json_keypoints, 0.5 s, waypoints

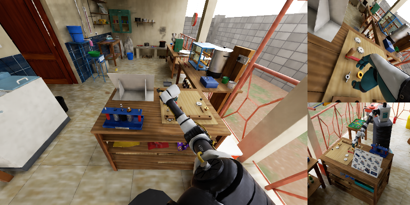R 503 -613 891, 0 0 -100, 56 -83 0, 44, tips 15 17 124, 24 76 126, 6 77 126, -10 40 66, -22 39 60. Base. Head -40 36. Camera 86 -62 1432, 59 -52 -62, -64 -76 3
{"arm": {"points": [502.9, -612.9, 1011.0, 484.9, -587.0, 890.8, 521.0, -639.9, 891.1], "thumb": [14.9, 17.4, 124.2], "index": [23.6, 76.3, 125.6], "middle": [6.3, 76.6, 125.7], "ring": [-9.6, 39.9, 66.3], "little": [-21.6, 39.4, 59.8]}, "base": [0.0, 0.0, 0.000], "head": [-0.700, 0.620]}

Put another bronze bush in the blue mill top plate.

{"arm": {"points": [484.6, -662.8, 988.0, 466.6, -637.1, 867.8, 503.8, -689.6, 868.3], "thumb": [15.0, 17.2, 124.3], "index": [23.6, 76.3, 125.5], "middle": [6.3, 76.7, 125.7], "little": [-21.4, 39.4, 59.4]}, "base": [0.1, -0.1, 0.000]}
